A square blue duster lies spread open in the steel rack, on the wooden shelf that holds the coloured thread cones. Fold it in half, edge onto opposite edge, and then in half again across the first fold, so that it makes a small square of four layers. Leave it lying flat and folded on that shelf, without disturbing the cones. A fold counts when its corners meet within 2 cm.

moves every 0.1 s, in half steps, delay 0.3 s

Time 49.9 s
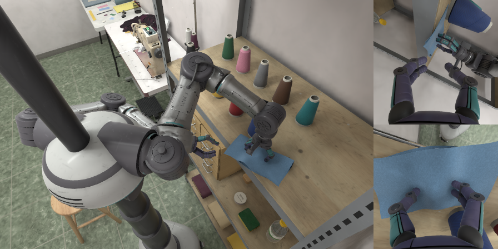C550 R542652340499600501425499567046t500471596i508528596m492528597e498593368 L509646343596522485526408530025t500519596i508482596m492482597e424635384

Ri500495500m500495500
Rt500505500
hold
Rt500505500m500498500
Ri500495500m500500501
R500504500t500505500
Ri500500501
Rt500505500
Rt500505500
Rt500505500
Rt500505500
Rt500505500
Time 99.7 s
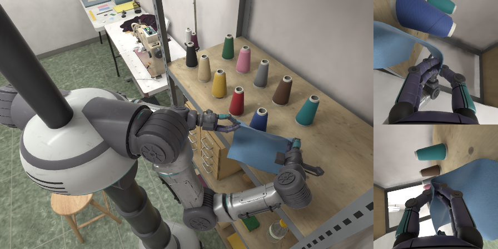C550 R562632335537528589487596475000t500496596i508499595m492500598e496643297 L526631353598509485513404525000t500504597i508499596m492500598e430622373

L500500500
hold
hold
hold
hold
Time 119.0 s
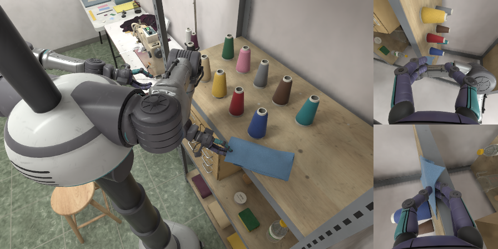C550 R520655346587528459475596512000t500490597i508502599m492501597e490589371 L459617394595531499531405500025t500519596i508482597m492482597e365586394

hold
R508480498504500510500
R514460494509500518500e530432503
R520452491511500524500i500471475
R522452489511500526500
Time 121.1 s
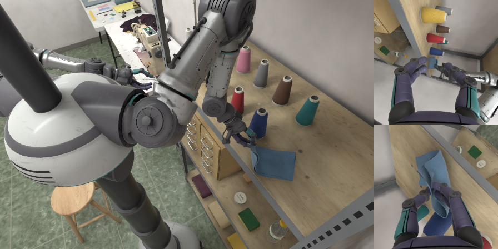C550 R535636340556579476428561532000t500491597i508500598m492502597e515546351 L459617394595531499531405500025t500519596i508482597m492482597e365586394

R533500483513498532500
R533502485513498532500
R534504487515498533500
R534508489515498533500
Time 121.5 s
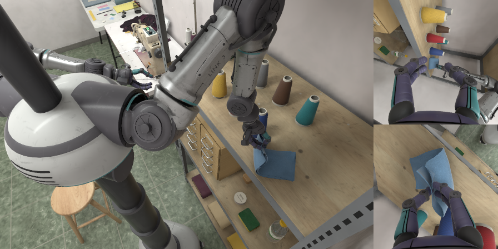C550 R542635336533594486414535536000t500491597i508500598m492502597e520540338 L459617393595531499531405500025t500519596i508482597m492482597e365586394

R532510487515496533500
R530514487513496534500i500472477
R533516485513498534500t500532471
R535522483513500534500
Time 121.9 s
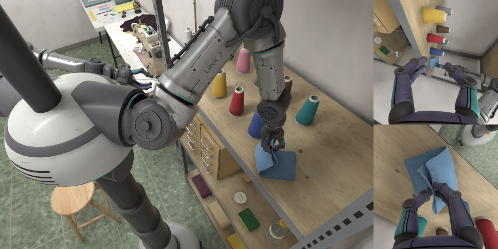C550 R550636334510599497408510537000t500493596i508501598m492502597e522545342 L459617394595531499531405500025t500519596i508482597m492482597e365586394

R535524483513500532500t500531472m500474480
R522516489507498520500
hold
R498500500
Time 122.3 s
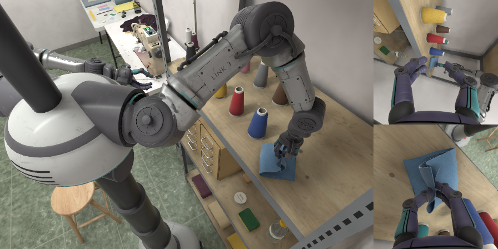C550 R556640331488599505407487535000t500494595i508501598m492501597e528553340 L459617394595531499531405500025t500519596i508482597m492482597e365586394

hold
hold
hold
R512506496506498512500
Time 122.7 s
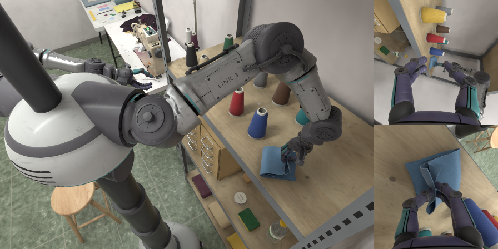C550 R558642329479597508409477534000t500494595i508501598m492501597e532559338 L459617394595531499531405500025t500519596i508482597m492482597e365586394

R522514493509496522500
R526518489509494526500
R524520489509494524500i500471476
R518520491507496522500
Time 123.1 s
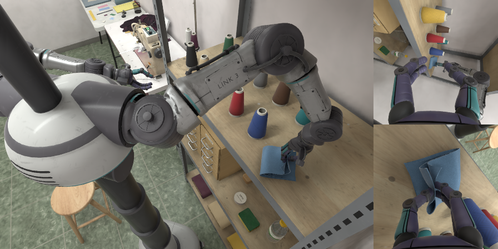C550 R559642329476597509409474533000t500494595i508501598m492501597e533560337 L459617394595531499531405500025t500519596i508482597m492482597e365586394

R514518494505498520500
R508510496
hold
R502500500502500500500
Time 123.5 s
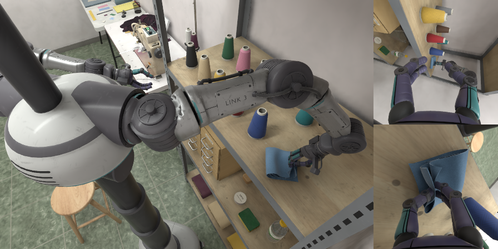C550 R564646327458590514414456528000t500494595i508501598m492501597e538574329 L459617394595531499531405500025t500519596i508482597m492482597e365586394

hold
hold
R498502500t500530472m500475480
R496502502t500523483i500481486m500484488
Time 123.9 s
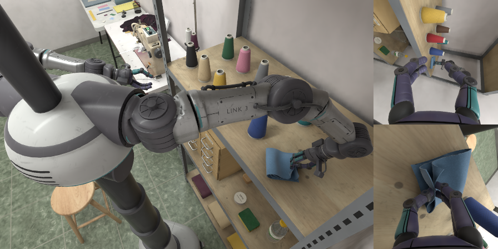C550 R565647327454587515417451527000t500494595i508501598m492501597e539579326 L459617394595531499531405500025t500519596i508482597m492482597e365586394

Rt500502497i500502497m500504498
Rt500485501i500519499m500519501
Rt500482501i500521499m500520500
Rt500482501i500519499m500519500
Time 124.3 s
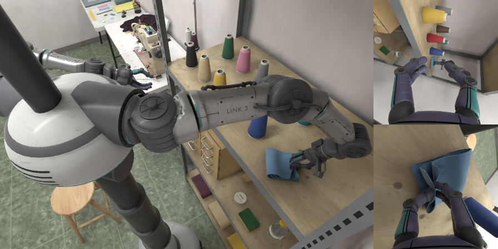C550 R564648327454587515417451527000t500494595i508502598m492502596e539579326 L459617394595531499531405500025t500519596i508482597m492482597e365586394

Rt500491500i500509500m500509500
Rt500498500m500503500
Rm500499500
Ri500499500
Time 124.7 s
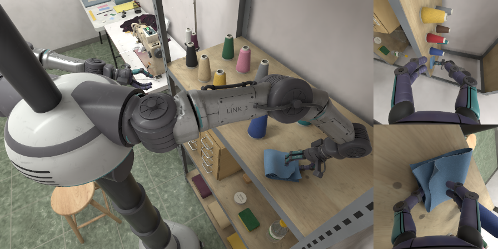C550 R564648327454587515417451527033t500477596i508522597m492522597e539579326 L459617394595531499531405500025t500519596i508482597m492482597e365586394

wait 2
R510496496498500494500
R520492493496500488500
R518488493495500484500
R512484494493500478500
R506478496491500474500
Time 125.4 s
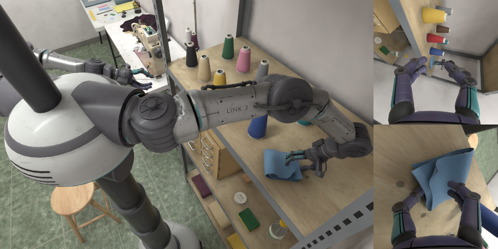C550 R566647327456589514415454527034t500477596i508522597m492522597e539579326 L459617394595531499531405500025t500519596i508482597m492482597e365586394

R502474498491500472500
R502474498491500472500
R500476496491500474500
R500484496495500484500
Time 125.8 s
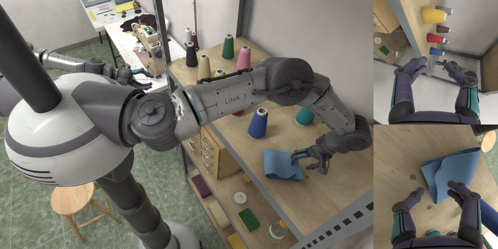C550 R569644326472595509409470529034t500477596i508522597m492522597e537571330 L459617394595531499531405500025t500519596i508482597m492482597e365586394

R500492498498500494500
hold
R500500500
R496500500t500498500i500502500m500502500
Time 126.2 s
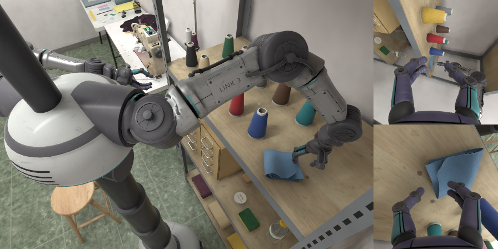C550 R569640325487599505406486530034t500477596i508522597m492522597e534562335 L459617394595531499531405500025t500519596i508482597m492482597e365586394

R478500503502502506500t500495500i500505500m500505500
R460500509504504512500t500491500i500508500m500508500e496484498
R452500510504504514500t500489500i500511500m500511500e494482500
R452500510506504512500t500488500i500512500m500512500
R450500510506504512500t500490500i500511500m500511500
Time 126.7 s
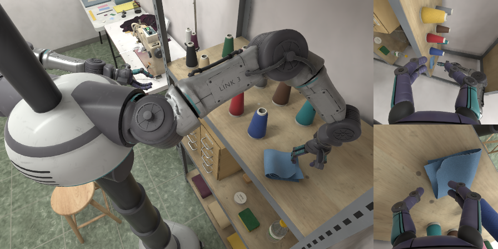C550 R567640325485599505406484531037t500476596i508524597m492524597e533561335 L459617394595531499531405500025t500519596i508482597m492482597e365586394

R452502508506504514500m500507500
R468512501506504514500
R486522494506506514500
R500526486504506512500
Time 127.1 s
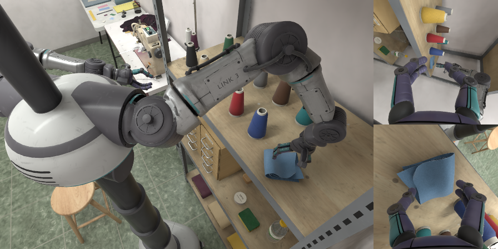C550 R557640328476597509409475533062t500463596i508536597m492536597e532557336 L459617394595531499531405500025t500519596i508482597m492482597e365586394

R507524482502504510500
R511516480502502504500
R513510480
R513508482498500496500
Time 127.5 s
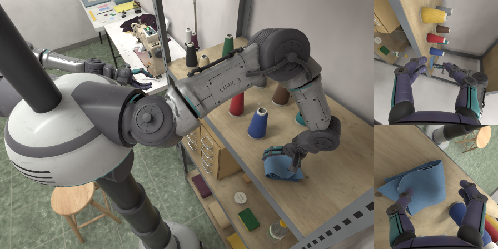C550 R553644327467593514413464535068t500460596i508540597m492540597e534560334 L459617394595531499531405500025t500519596i508482597m492482597e365586394

R511506484496500494500
R506504490
hold
hold
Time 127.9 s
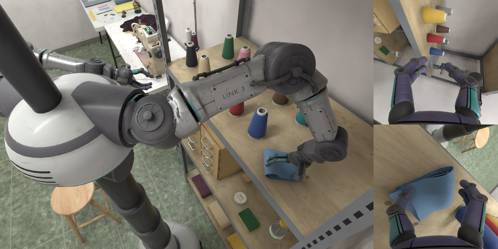C550 R555646323466593514414463536069t500460596i508540597m492540597e536564331 L459617394595531499531405500025t500519596i508482597m492482597e365586394

hold
hold
R500494504494496486500
R498492506489494470500
R498496504487494464500
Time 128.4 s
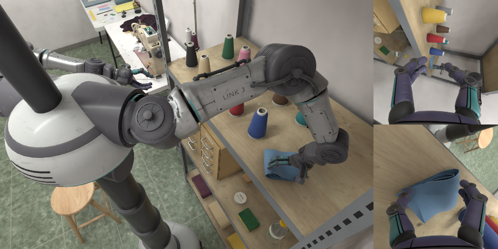C550 R556647322468594513413465536069t500460596i508540597m492540597e536565330 L459617394595531499531405500025t500519596i508482597m492482597e365586394

R498502504487496466500
R500506502487496466500e490472500
R502510502487496464500
R502512500487496464500
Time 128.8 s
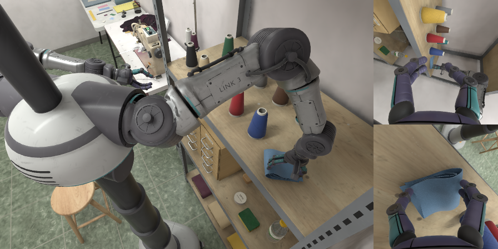C550 R556646323488599505407487535069t500460596i508540597m492540597e533559334 L459617394595531499531405500025t500519596i508482597m492482597e365586394

R502512498487498468500
R502506498491498480500
hold
R500500500
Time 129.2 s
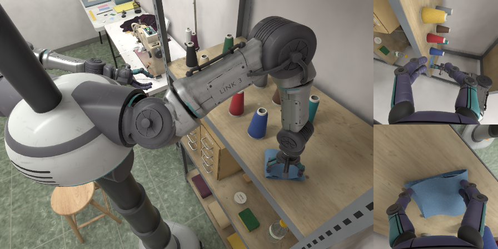C550 R557649323513599496406514532069t500460596i508540597m492540597e533554331 L459617394595531499531405500025t500519596i508482597m492482597e365586394

hold
Ri500499500
hold
R502500498504500510500
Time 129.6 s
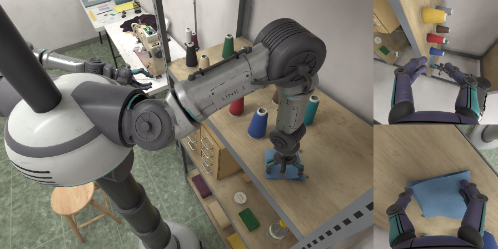C550 R557649323519598494407520531069t500460596i508540597m492540597e534553325 L459617394595531499531405500025t500519596i508482597m492482597e365586394

R504498498507500522500
R504500498509500526500
R504502498511500528500
R506506494511500528500
R508508492509500526500
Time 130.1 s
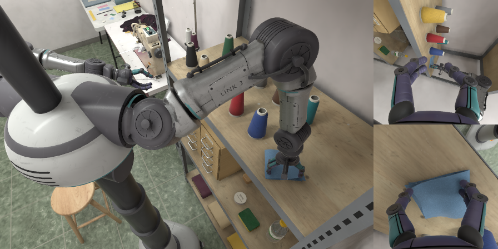C550 R557649322512599496406512531069t500460596i508540597m492540597e533555332 L459617393595531499531405500025t500519596i508482597m492482597e365586394

R504506494505500518500
hold
hold
R500500500
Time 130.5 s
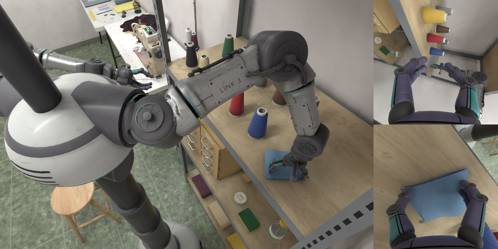C550 R558650322491600503406491532069t500460596i508540597m492540597e534562335 L459617393595531499531405500025t500519596i508482597m492482597e365586394

R498490502498500496500
R496478506496500490500
R495466516496498488500e484462509
R497464522498498490500
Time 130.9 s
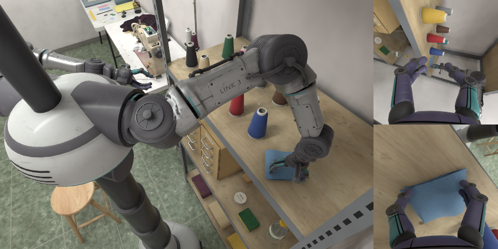C550 R558650322489599504406488531069t500459596i508540597m492540597e534563335 L459617394595531499531405500025t500519596i508482597m492482597e365586394

R499476516498498494500
hold
hold
hold
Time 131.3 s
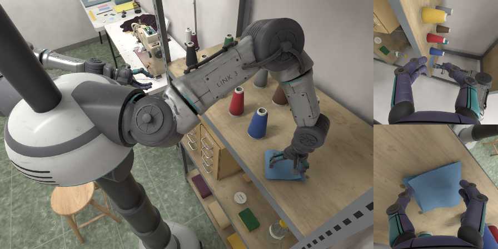C550 R558644325496600502405495531069t500460596i508540597m492540597e531556338 L459617394595531499531405500025t500519596i508482597m492482597e365586394

R505504522500496498500
R512508544500492496500
R512512550498490496500
R511516542498490496500
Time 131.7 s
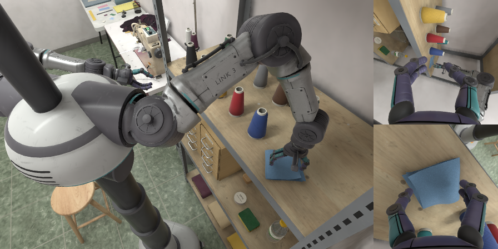C550 R558643325497600501405497530069t500460596i508540597m492540597e530555338 L459617394595531499531405500025t500519596i508482597m492482597e365586394

R505520528
R500522514500496498500
R498522506
R496522504
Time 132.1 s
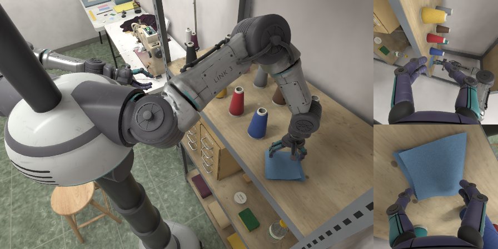C550 R560646335499600500403499524069t500460596i508540597m492540597e528559344 L459617394595531499531405500025t500519596i508482597m492482597e365586394

R498514504
R500500500
R500478496500502500500
R498462492500506500500
